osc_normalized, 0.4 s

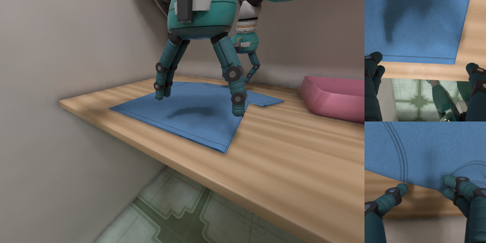R 687 -248 853, 17 -12 -98, 58 81 0, 53, tips 0 -36 146, 12 34 147, -12 34 147. L 397 -38 875, 0 0 -100, -58 -81 0, 126, tips 0 74 146, 12 -73 147, -12 -73 147. Base. Head -3 30. Camera 188 -5 948, 86 -4 -50, -5 -100 0

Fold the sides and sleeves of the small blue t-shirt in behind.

[-0.004, -0.006, -0.060, 0.053, 0.038, 0.000, 0.15, 0.000, 0.000, 0.000, 0.000, 0.000, 0.000, 0.000, 0.000, 0.000, 0.003, 0.004, -0.121, 0.015, -0.001, 0.000, -0.52, 0.000, -0.071, 0.002, 0.000, 0.098, 0.003, 0.000, 0.098, 0.003, 0.000, 0.000, 0.000, 0.000, 0.000]
